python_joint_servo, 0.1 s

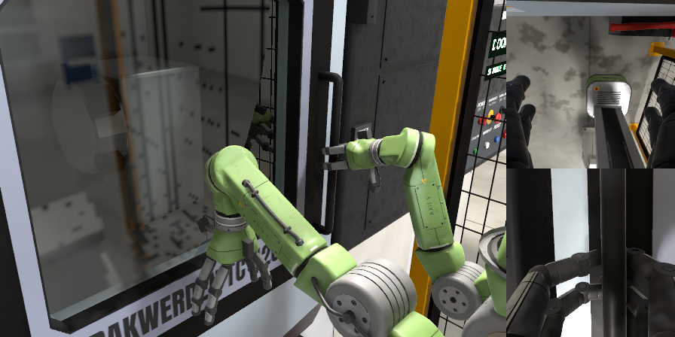R joints -1 18 33 109 132 109 60, 664 -238 1300, 92 -20 -34, 21 98 0, 0, tips 18 9 136, 18 25 144, -18 16 143, -18 14 128. L joints -1 20 94 4 106 163 -163, 569 194 1153, 0 0 -100, 0 -100 0, 126, tips 18 74 147, 18 -74 147, -18 -74 147, -18 74 147. Torso joints 767. Camera 7 701 1705, 66 -66 -36, -71 -71 0
right.servo_j([-0.021, 0.312, 0.574, 1.895, 2.310, 1.898, 1.048])
right.gripper.move(0.000)
right.move_thumb(0.018, 0.009, 0.136)
right.move_index(0.018, 0.025, 0.144)
right.move_middle(-0.018, 0.016, 0.143)
right.move_ring(-0.018, 0.014, 0.128)
left.servo_j([-0.014, 0.351, 1.646, 0.061, 1.857, 2.846, -2.841])
left.gripper.move(0.126)
left.move_thumb(0.018, 0.074, 0.147)
left.move_index(0.018, -0.074, 0.147)
left.move_middle(-0.018, -0.074, 0.147)
left.move_ring(-0.018, 0.074, 0.147)
torso.move(0.767)

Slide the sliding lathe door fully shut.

right.servo_j([0.067, 0.316, 0.588, 1.894, 2.338, 1.924, 1.012])
right.move_thumb(0.018, 0.021, 0.127)
right.move_index(0.018, -0.010, 0.129)
right.move_middle(-0.018, -0.023, 0.120)
right.move_ring(-0.018, 0.025, 0.126)
left.servo_j([0.010, 0.326, 1.681, 0.054, 1.862, 2.846, -2.858])
